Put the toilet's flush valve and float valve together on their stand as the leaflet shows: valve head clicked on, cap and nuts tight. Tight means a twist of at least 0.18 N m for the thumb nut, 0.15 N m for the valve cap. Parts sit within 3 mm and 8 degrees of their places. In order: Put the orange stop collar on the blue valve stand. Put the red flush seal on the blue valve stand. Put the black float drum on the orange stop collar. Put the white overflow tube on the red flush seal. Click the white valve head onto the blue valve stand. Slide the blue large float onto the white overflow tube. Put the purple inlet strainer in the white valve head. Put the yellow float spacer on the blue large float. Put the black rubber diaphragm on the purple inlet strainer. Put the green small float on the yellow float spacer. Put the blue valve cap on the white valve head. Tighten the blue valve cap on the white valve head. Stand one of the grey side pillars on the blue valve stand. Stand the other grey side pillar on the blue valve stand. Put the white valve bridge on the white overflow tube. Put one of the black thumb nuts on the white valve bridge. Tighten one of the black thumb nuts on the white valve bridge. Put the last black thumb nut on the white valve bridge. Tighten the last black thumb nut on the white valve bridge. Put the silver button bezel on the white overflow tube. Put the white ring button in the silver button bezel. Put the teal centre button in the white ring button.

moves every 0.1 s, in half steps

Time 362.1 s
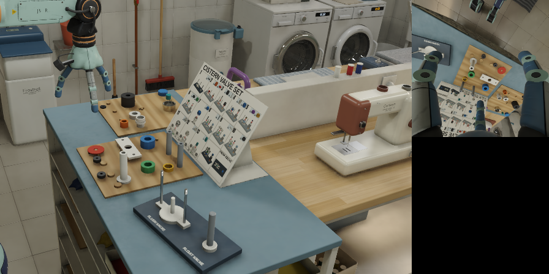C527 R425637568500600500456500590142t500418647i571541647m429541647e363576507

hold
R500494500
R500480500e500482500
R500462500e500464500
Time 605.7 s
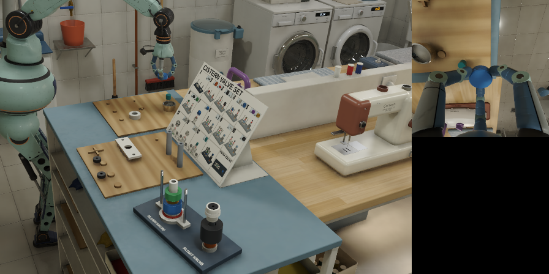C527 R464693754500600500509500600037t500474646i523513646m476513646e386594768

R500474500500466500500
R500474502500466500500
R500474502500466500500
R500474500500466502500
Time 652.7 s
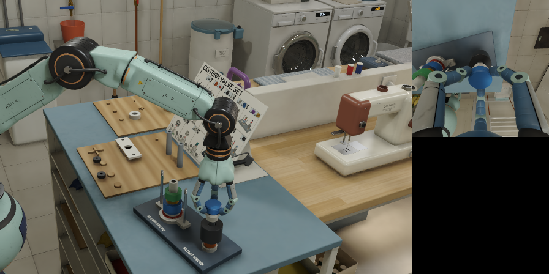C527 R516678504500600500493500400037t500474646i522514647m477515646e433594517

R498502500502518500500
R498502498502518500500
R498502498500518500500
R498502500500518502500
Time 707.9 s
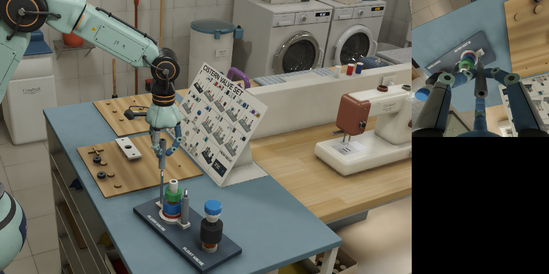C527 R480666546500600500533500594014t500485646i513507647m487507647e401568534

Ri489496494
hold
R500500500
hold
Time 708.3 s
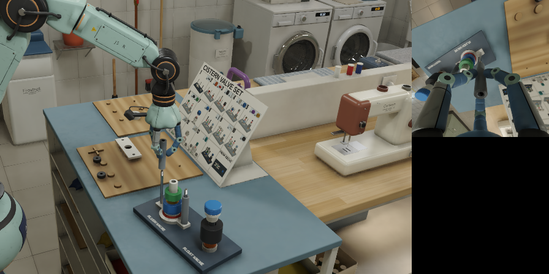C527 R480666546500600499533500594014t500485646i513507646m486507647e402568534

R500502500
R502504500
R500504500
R500504500
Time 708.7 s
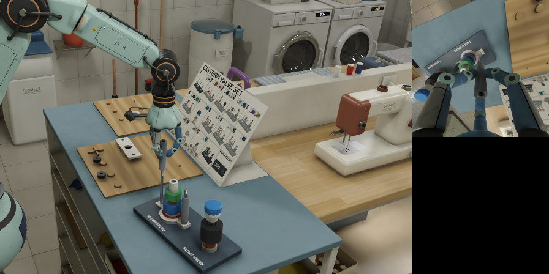C527 R480666546500600499533500594014t500485646i513507646m486507647e402568534

R500504500
R500504500
R500504500
R500506500
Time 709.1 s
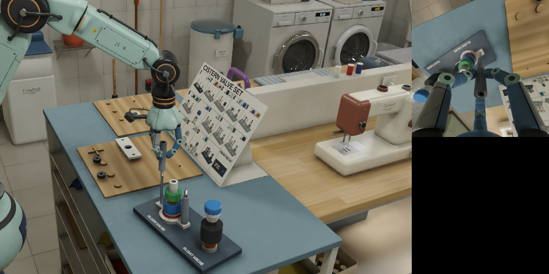C527 R480667546500600499533500594014t500485646i513507646m486507647e402568534

hold
R500504500
R500504500i490495495
R502504500
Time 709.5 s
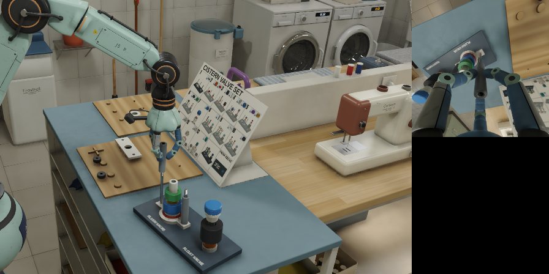C527 R480668546500600499533500594014t500485646i513507646m486507647e403569534

R502506502
R502508502
R502510502
R500508500
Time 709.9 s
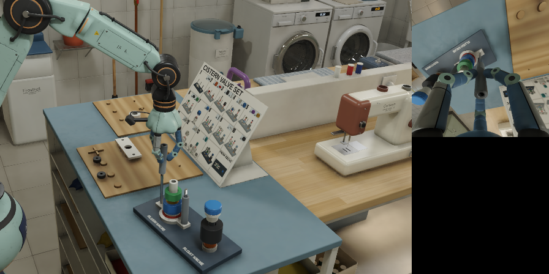C527 R480670546500600499533500594014t500485646i513507646m486507647e404569534

R500508500
R500508500
R498510498
R498508498
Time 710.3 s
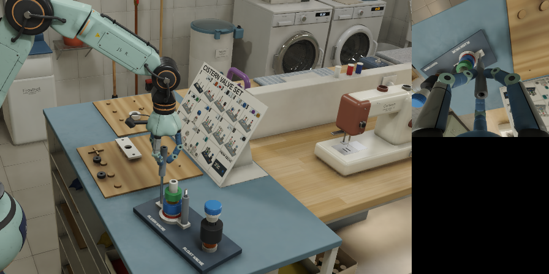C527 R480672546500600499533501594014t500485646i513507646m486507647e404569534

hold
R500502500
hold
hold
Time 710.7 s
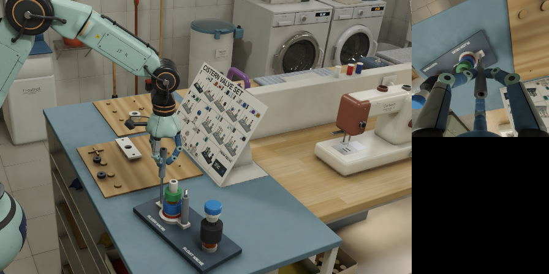C527 R480673546500600499533500594014t500485646i513507646m486507647e404570534

R500502500
R500508500
R500514500
R500518500
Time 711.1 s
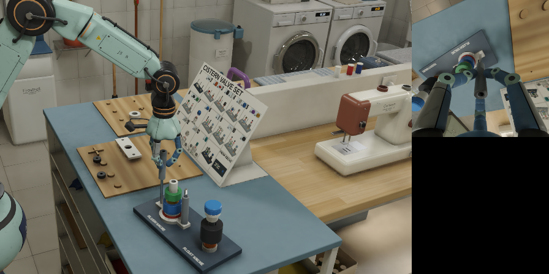C527 R480674546500600499533500594014t500485646i513507646m486507647e405570534

R502526500
R502532500
R500534500
R500534500
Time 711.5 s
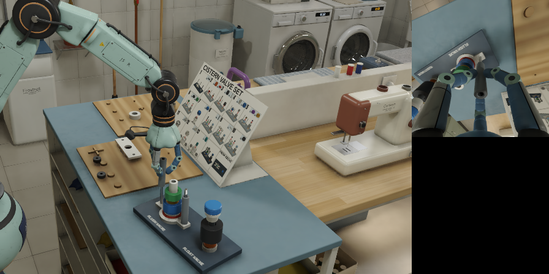C527 R480681546500600499533501594014t500485646i513507646m487507647e408572535

R502536500
R504536501
R502536500
R502536502
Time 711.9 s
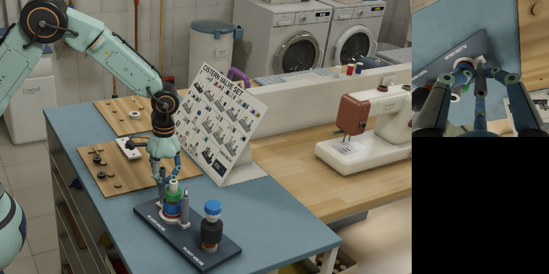C527 R480689546500600499533501594014t500485646i514507646m487507646e412574535

R502530502
R500524502
R500520502
R500516502
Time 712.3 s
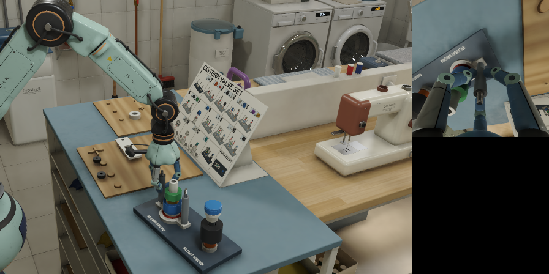C527 R480694546500600499533501594014t500485646i514507646m487507646e414576536

R500512500
R500508500t500506498i492497497m508496496
R500504502t500502499i497499499m503499499
Rt500499500i501500500m499501500
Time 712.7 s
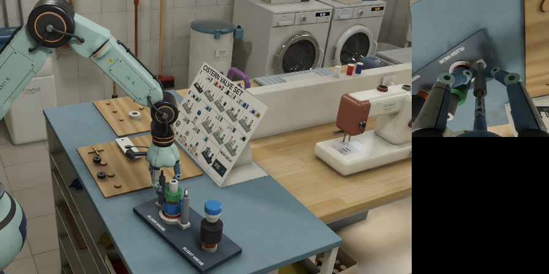C527 R480696546500600499533500594015t500484647i514507647m486507647e415577536

Rt500497500i503502500m497502500
Rt500495500i504503500m496502500
Rt500493500i505504500m494504500
Rt500496500
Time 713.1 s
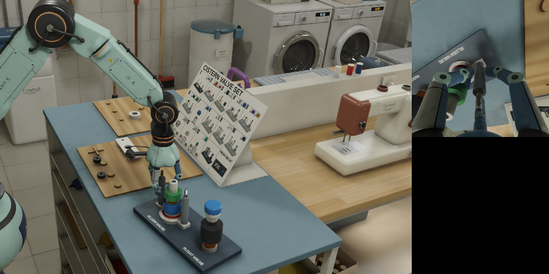C527 R480696546500600499533500594027t500477647i519510647m482510647e415577536

Ri502502500m497502500
hold
hold
R500492498
R500480498
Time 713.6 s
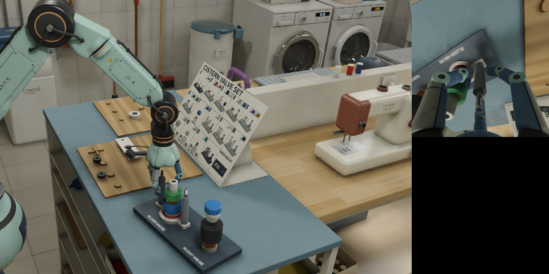C527 R480696546500600499533500594030t500477647i520511647m480511647e415577536

R500468500
R500456500
R498442500
R498430498i501501500
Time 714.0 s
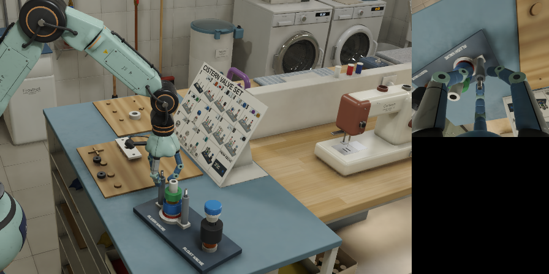C527 R480688546500600499533500594030t500477647i520511647m480511647e410573535

R498422502500502500500
R493426513500504500500t500496500i504503500m497502500
R482452541500510500500
R470484569500518502500t500495500i504502500m496503500
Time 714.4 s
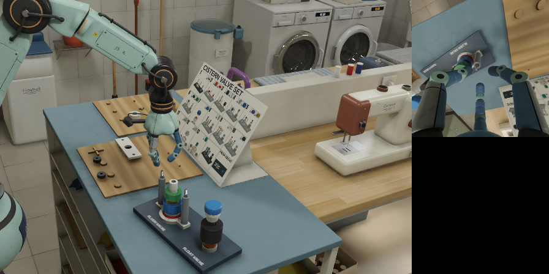C527 R479672548501600500536500593034t500475647i522513647m478512647e402568535

R462502586500520502500t500495500i505502500m495503500
R464508589500522500500t500495500i504502500m495503500
R466510587502522500500t500494500i506503500m494504500
R469512584502522500500i504503500
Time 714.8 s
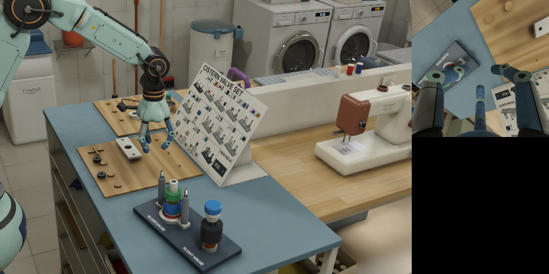C527 R471672569500600499552501586048t500468647i528516647m472516647e400568541

R469514584502522500500t500493500i506504500m494504500
R465514583502520500500t500495500
R463514584502520500500t500493500i506504500m494503500
R461514584502522500500
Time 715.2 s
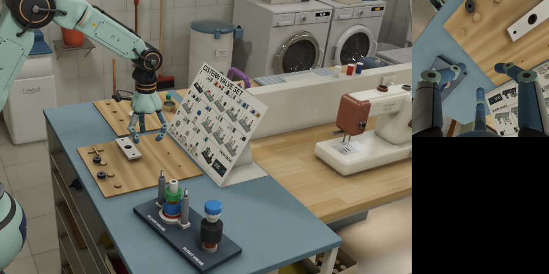C527 R464675585500600499563500577060t500461647i533519647m467519647e399570548

R463518582502522500500t500494500i506503500m494503500
R466524579502520500500
R466532577502520500500t500495500i505503500m495503500
R467536575500520500500t500495500i505503500m495503500
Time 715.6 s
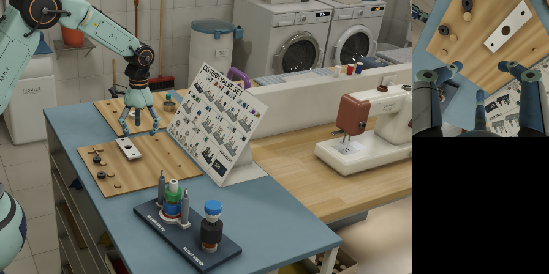C527 R457680603500600499575500566073t500455647i539522647m461522647e400573556

R467536575500520500500
R467534571502520500500t500496500i504502500m496502500
R471536564502518500500
R475540554502514500500t500498500i502501500
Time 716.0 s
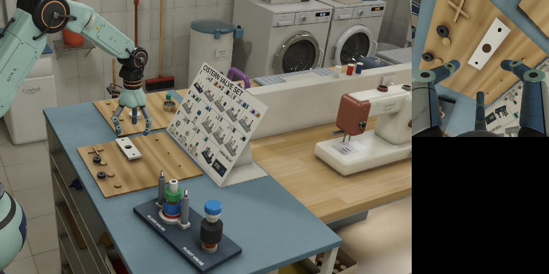C527 R449689621500600499585500552085t500449647i544525647m456525647e401579566

R486540538502510500500
R493540523t500499500
R498534512
R497528505
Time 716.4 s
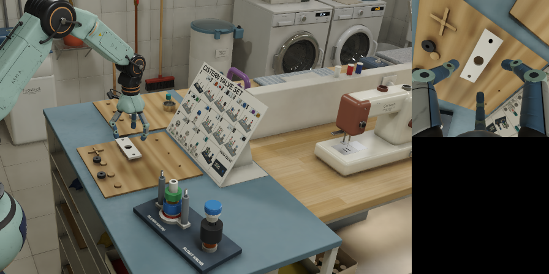C527 R447697627500600499588500548087t500448647i545526647m456525647e403583572

R497518504
R497510504
hold
hold
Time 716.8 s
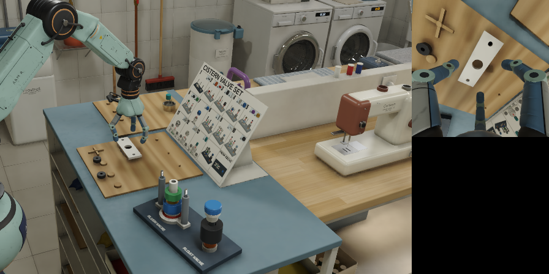C527 R446700628500600500588500548087t500448647i545526647m456525647e404585573

hold
R500502500
R502508502
R502514502
R500516502
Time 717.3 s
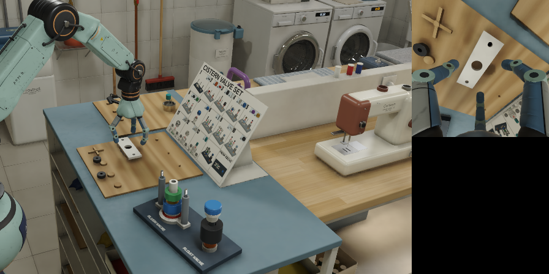C527 R447702628500600500588500548087t500448647i545526647m455525647e404586574

R500522502
R500528502t500501500
R500526500
R500524500
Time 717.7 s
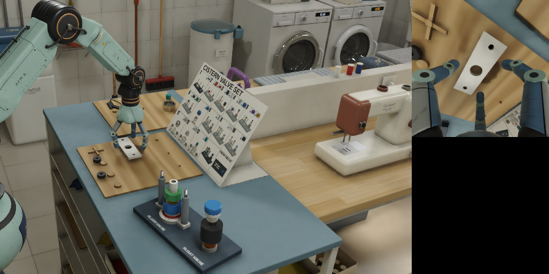C527 R447707628500600500588500548086t500449647i545526647m455525647e406588576

R500520500
R500516500i499500500
R500510502
R498506502
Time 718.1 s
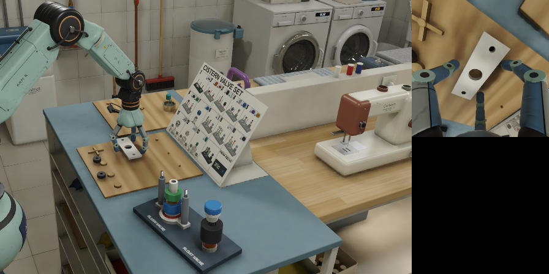C527 R447710629500600500588500548086t500449647i544526647m455525647e407590577

hold
R500502500
Rt500505500i496497500m504498500
hold
Rt500505500i496497500m504498500
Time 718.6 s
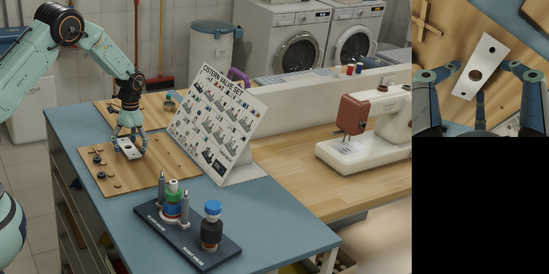C527 R446711629500600500588500548080t500452647i541524647m458524647e407590577

Rt500505500i496498500m504498500
Rt500505500i496498500m504498500
Rt500505500i495498500m504498500
Rt500505500i496497500m505497500
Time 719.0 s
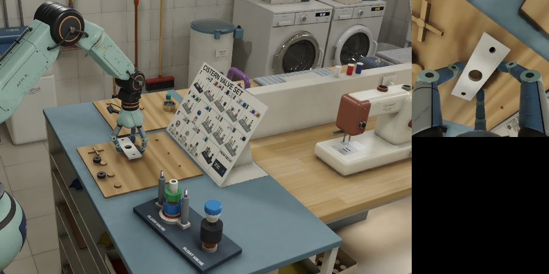C527 R446711629500600500588500548071t500457647i538522647m462522647e407590577

Rt500505500i496497500m505497500
Rt500500499i500499500m505497500
Rm505497500
Rm505496500
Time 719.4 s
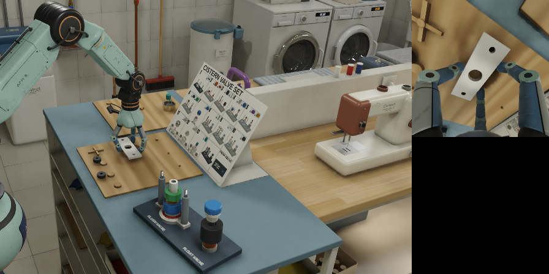C527 R446711629500600500588500548065t500458646i536521647m466520647e407590577

Rt500507499i493496498m505496498
Rt500513498i486492497m510493497
Rt500517497i483490495m514490495
Rt500516496i488490496m513489495
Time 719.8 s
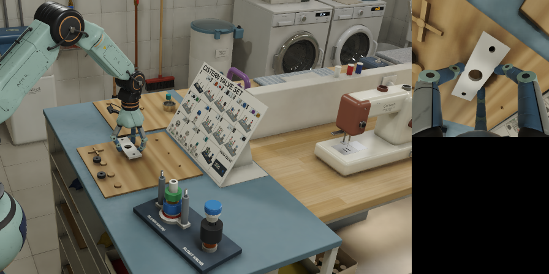C527 R446711629500600500588500548056t500460646i527519645m472520646e407590577

Rt500518496i492490497m512488495
Ri497490498m506489497
Rt500516496i498490499m504489498
hold
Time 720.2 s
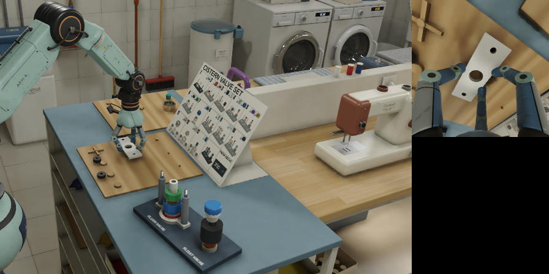C527 R446711629500600500588500548048t500462646i524517645m477517645e407590577

Rt500515496i498489498m502488498
R500498500
R500496502i499488497m501488497
R500496502
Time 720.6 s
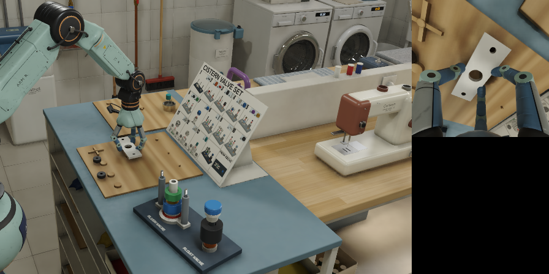C527 R446711629500600500588500548048t500461647i524516645m477516645e407590577

R500496500
R500494500i501489498m500489498
R500492500
R500490500t500516496i491494497m508493497
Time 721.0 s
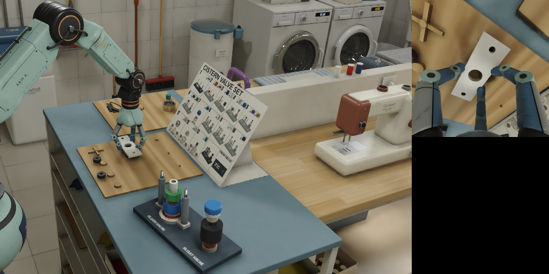C527 R446709629500600500588500548048t500460647i525515645m477516645e407590577

R500490500
R498488500
R498488500i494492497
R500490500
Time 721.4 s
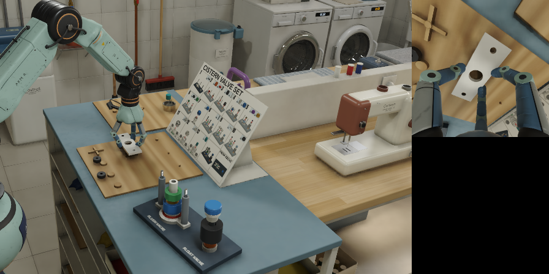C527 R446707629500600500588500548047t500462647i523517644m478517645e406588576

R500490500
R500490500i494490497m507490496
R500492500
hold
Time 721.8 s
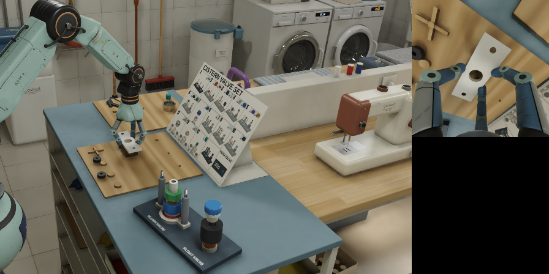C527 R446705629500600500588500548047t500461647i523517644m478517644e405587575

R500498500i493492497m507492497
R500498500
hold
hold
R500496500
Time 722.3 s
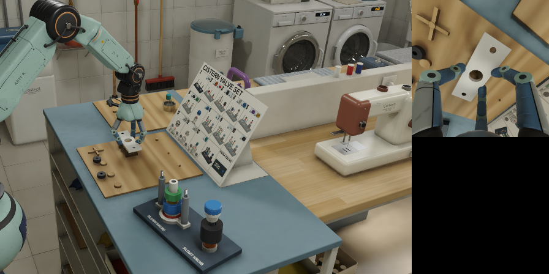C527 R446704629500600500588500548047t500461647i523517644m478517644e405587575

R498492500
R498484500
R500478500500500502500
R500472500
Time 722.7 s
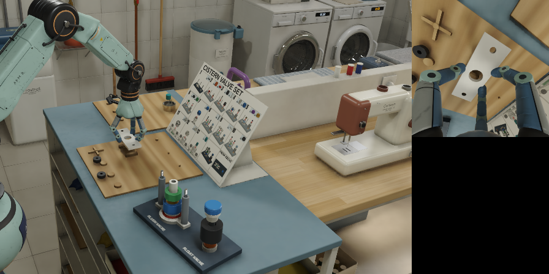C527 R446701629500600500588500548047t500461647i523517644m478517644e404586574

R502468498
R505460493500498500500
R509456485500496500500
R514458472500496502500
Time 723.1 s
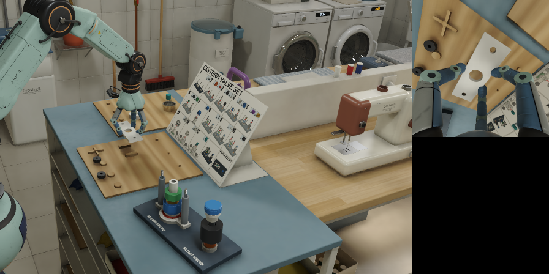C527 R447694628499600500587501549047t500461647i523517644m478517644e402582571

R520462459498496502500
R526464450498494500500
R525468446500494500500
R525470444500494502500
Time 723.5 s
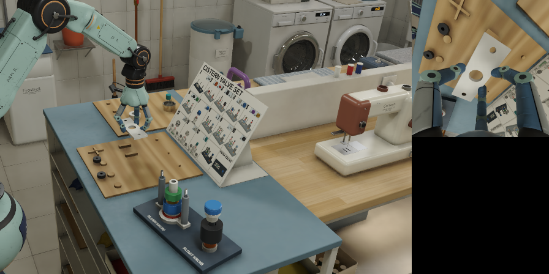C527 R452685617499600500585501553047t500461647i523517644m478517644e402577563

R524472444498494502500
R525472448498494500500
R527468448500496500500
R529470449500496502500
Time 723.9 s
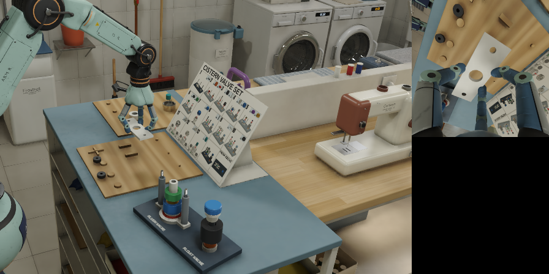C527 R457679605498600499582502557047t500461647i523517644m478517644e401573556

R529472449498494502500
R529476447498494500500
R527478446500496500500
R525484444500496500500
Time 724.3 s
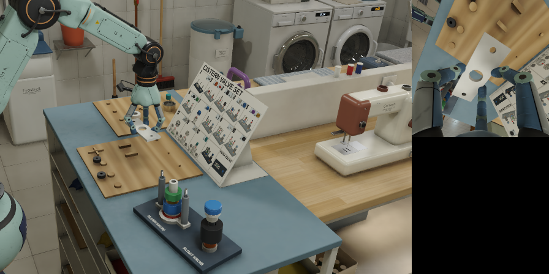C527 R463673593498600499580502560047t500461647i523517644m478517644e400571550

R527488444
R529490445498498500500
R530494443498498502500
R530498441i494492497m506491497
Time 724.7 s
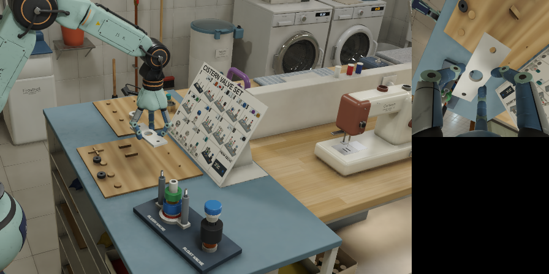C527 R469671581497600499579503561047t500461647i523517644m478517644e401570545

R530500441500498500500
R528500442
R526500442498498500500
R530498443
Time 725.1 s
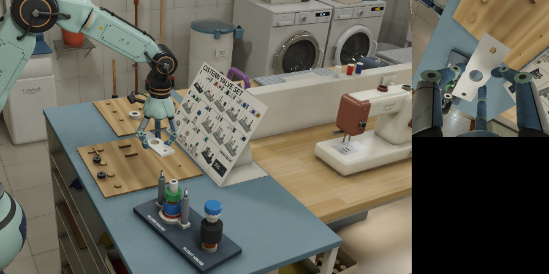C527 R475671568497600499578503562047t500461647i523517644m478517644e404570541

R534498442498498500500
R534498442
R532500441500498500500
R529500445
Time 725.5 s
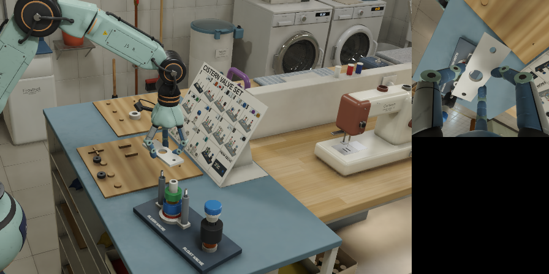C527 R482671555497600499577503564047t500461647i523517644m478517644e407572537

R528500451
R525502454
R525502456498498500500
R520506459
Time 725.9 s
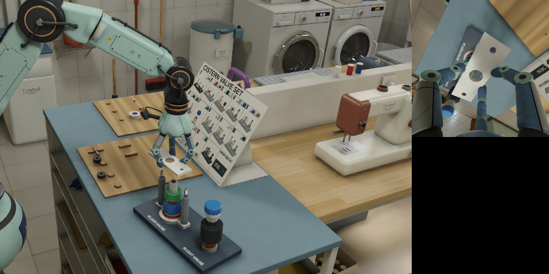C527 R488671544497600499577504564047t500461647i523517644m478517644e411574534

R517508467
R511512474
R508518481
R504518489
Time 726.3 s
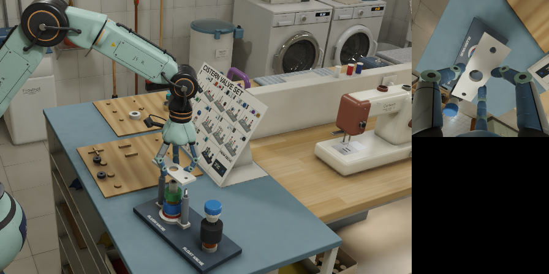C527 R490674538497600498576504564047t500461647i523517644m478517644e414575532

R503516495
R500512498
R500508500
R500502500
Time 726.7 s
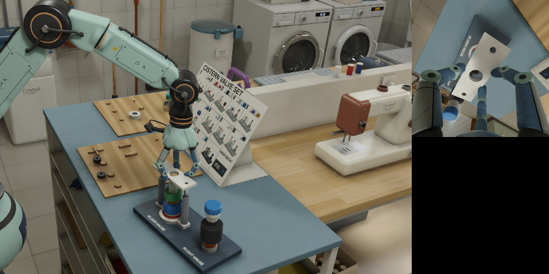C527 R491676537497600498576504564047t500461647i523517644m478517644e415576532

hold
hold
R500502500i494491497m506490497
R500504500
R500504500
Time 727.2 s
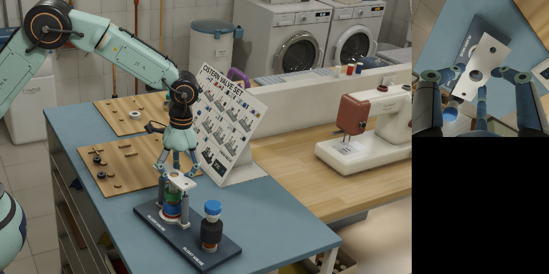C527 R491677537497600498576504564047t500461647i523517644m478517644e415576532

R500504500
R500506498
R500506498
R500506500
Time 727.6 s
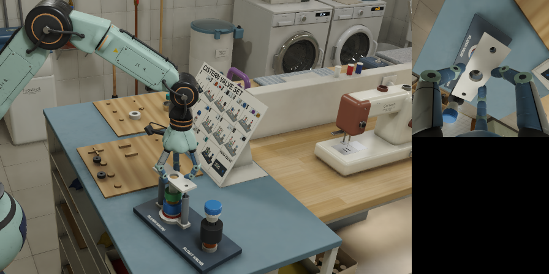C527 R491678537497600498576504564047t500461647i523517644m478517644e415577532

R500506500
R500506500
R500506500
R500506502
